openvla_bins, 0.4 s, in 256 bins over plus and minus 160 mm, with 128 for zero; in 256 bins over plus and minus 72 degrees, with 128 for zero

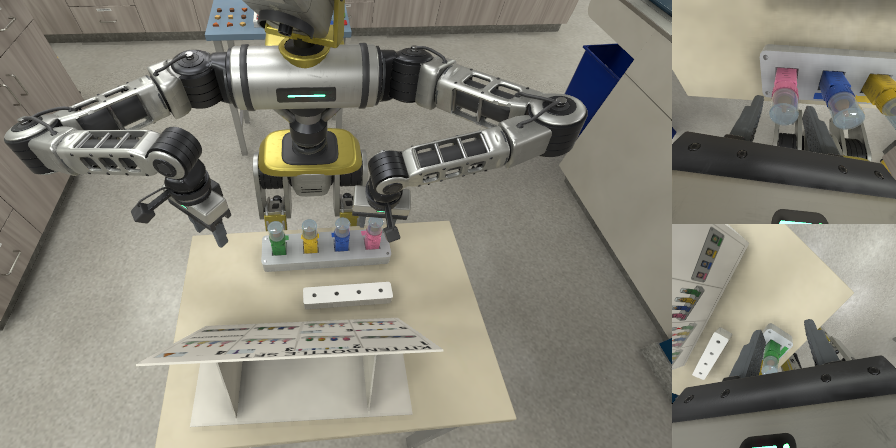R -246 17 710, -2 59 80, -82 -47 33, 50. L 90 -3 813, 0 41 91, -100 -8 4, 50. Base. Camera 1614, 2 -59 -81

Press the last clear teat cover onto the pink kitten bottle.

128 128 128 128 128 128 117 172 130 90 117 127 128 117 128 128 128
